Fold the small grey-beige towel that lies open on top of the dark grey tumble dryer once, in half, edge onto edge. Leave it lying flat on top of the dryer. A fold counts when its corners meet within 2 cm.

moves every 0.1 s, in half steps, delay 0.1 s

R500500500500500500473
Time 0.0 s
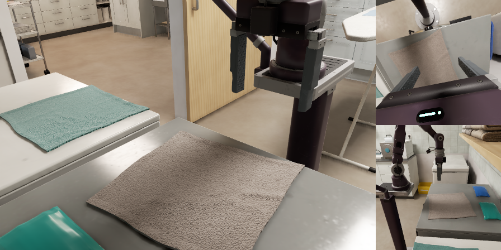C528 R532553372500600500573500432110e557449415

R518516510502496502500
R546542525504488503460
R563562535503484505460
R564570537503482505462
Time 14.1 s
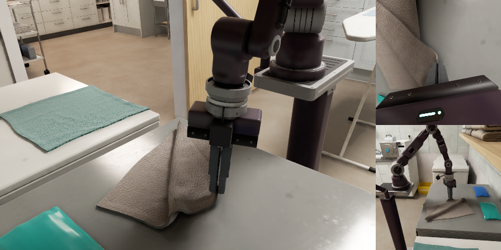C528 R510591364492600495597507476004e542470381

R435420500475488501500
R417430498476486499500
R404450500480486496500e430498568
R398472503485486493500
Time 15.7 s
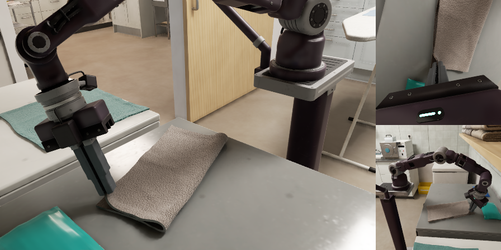C528 R462591364531594485595469497004e493504399

hold
hold
R500500498
hold
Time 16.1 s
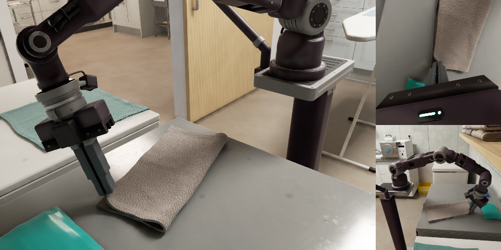C528 R462591364530594485595469497004e493503399

hold
hold
R502510500500500500512
R504516499500500500520
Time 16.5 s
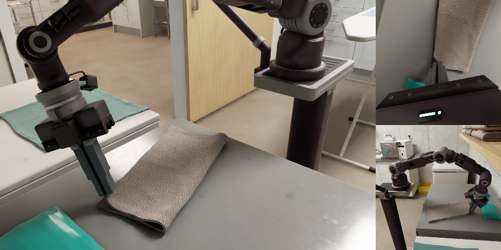C528 R462591363530594485595469497004e493503399

R506512499
R506502499
R498494500
R491486502498500502505
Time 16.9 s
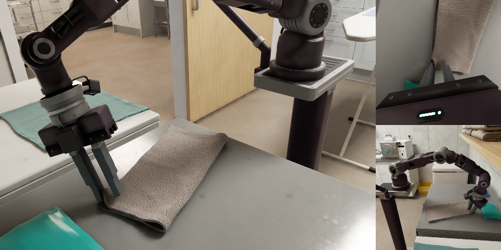C528 R463594363530594485595469497024e493503398

R490466508492502509500
R495448517487506516511
R511446537488512520500
R531456553494518521513
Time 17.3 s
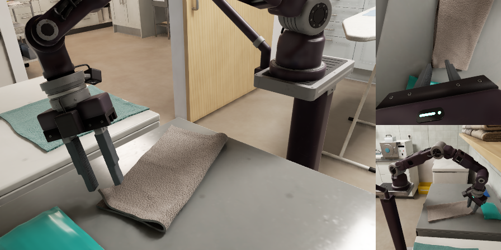C528 R462587365524595480597475497040e495494402

R541464563500524520500
R544468566505526517511
R546466566508526514500
R548460568512526512508
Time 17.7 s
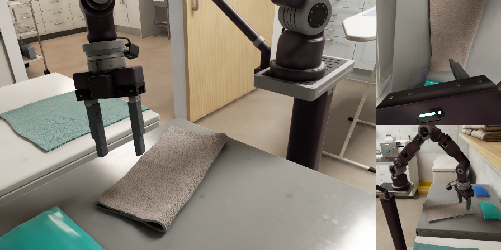C528 R469579377506597475598489482064e507473410

R545456572515526509500
R545450574518524503508
R539448573523522498500
R534450566524518494500
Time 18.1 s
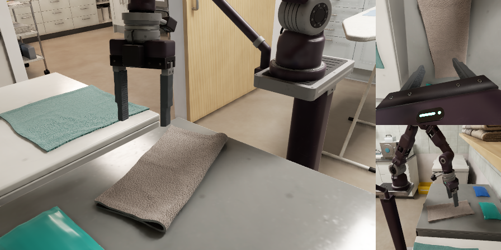C528 R478570392494598483593499463080e524459414

R522466543517512495500
hold
hold
hold
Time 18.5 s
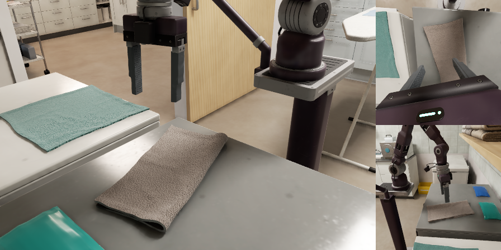C528 R483562401495600494589502455080e532455415

hold
hold
hold
hold
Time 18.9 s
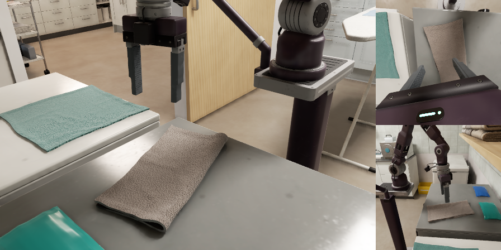C528 R483563401495600495589502455080e532455414

hold
hold
hold
hold
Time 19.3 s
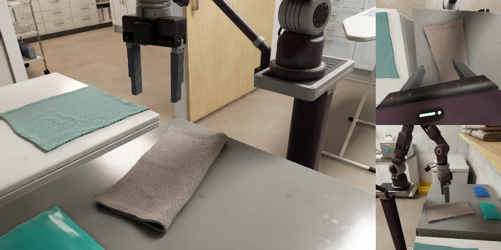C528 R483563401495600495589502455080e532455414

hold
hold
hold
hold
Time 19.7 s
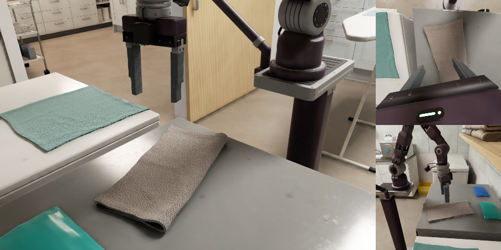C528 R483563401495600495589502455080e532455414

hold
hold
hold
hold
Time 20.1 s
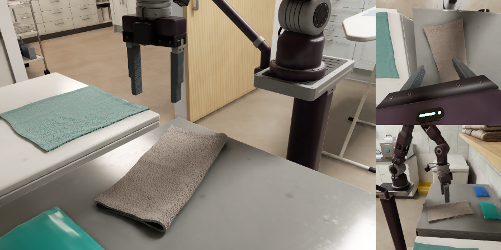C528 R483563401495600495589502455080e532455414

done
